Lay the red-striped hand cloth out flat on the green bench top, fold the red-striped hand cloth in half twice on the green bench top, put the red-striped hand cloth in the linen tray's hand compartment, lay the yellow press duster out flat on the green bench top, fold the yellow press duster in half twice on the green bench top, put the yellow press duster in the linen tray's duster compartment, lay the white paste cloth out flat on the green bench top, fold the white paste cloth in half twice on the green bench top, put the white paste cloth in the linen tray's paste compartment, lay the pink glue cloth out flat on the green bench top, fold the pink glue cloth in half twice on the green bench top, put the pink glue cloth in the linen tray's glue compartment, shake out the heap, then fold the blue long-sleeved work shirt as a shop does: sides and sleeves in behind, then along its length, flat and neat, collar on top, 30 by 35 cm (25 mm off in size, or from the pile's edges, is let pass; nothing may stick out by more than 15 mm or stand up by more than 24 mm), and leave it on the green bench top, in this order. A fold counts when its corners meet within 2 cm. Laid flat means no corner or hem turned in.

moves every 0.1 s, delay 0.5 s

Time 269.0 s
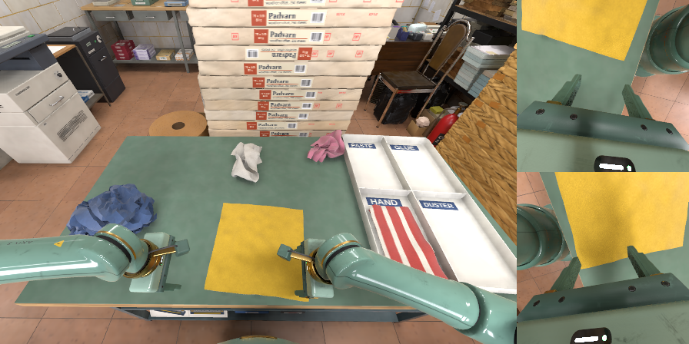C548 R531646291477595522505478597085e609600255 L457641294524595518497519402075e378565263 E500548

R489513492514497506500 L511516493514503494500
R488513491514497506500 L511515494514503494507
R488514490514497506500 L511515495515503494500
R489513491514498505500 L510515495514503494500
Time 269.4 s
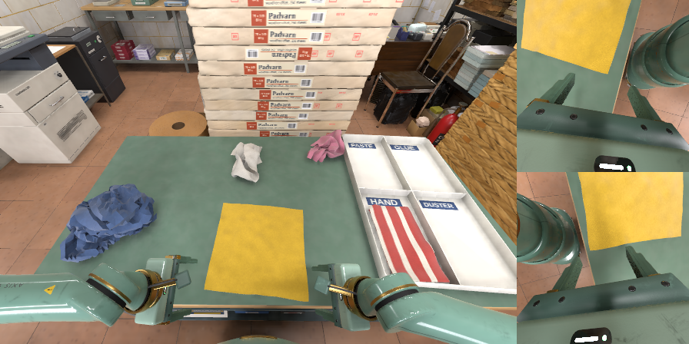C548 R540645280465587533502465594080e627587238 L465644284536589528497532405096e377573256 E500548

R493509494509499503500 L506510496509502497500
hold
hold
R500500500
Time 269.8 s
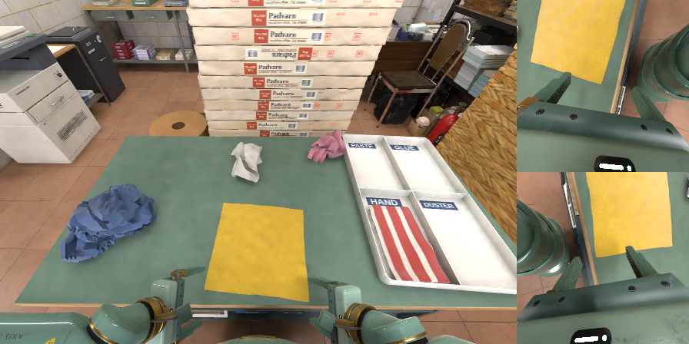C548 R536651276456576548502447585080e626589229 L470650281545578544497551414109e379580249 E500548

hold
L500500500
hold
hold
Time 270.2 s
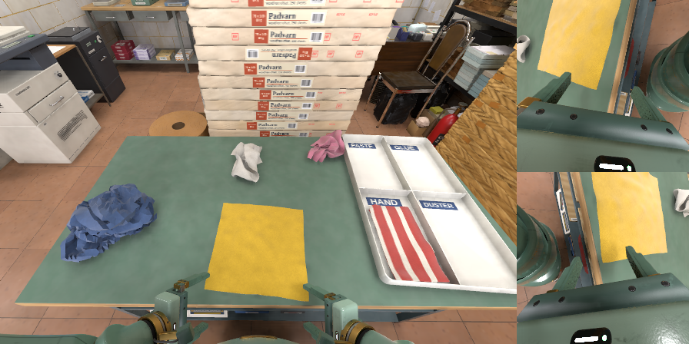C548 R534653275453570553502441580080e624591224 L472653280548573549497557418109e381583246 E500548

L500500500
hold
hold
R499506501503499501503 L501508501503501499500
R498511503506499501500 L503515502506501498500
